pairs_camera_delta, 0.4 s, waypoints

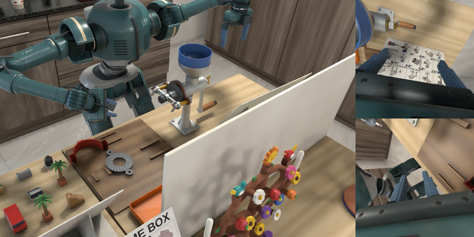R -246 -35 1228, 38 12 92, 3 99 -14, 34. L 220 -309 1277, -7 78 62, 77 -35 54, 110. Base. Camera 1682, 7 -78 -62

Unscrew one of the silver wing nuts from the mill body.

R: position x=+35 y=-20 z=+6 rotation rx=+25.8 ry=+6.6 rz=+25.8 | L: position x=+0 y=+0 z=+0 | base forward=+0 left=+0 turn_left=+0.0
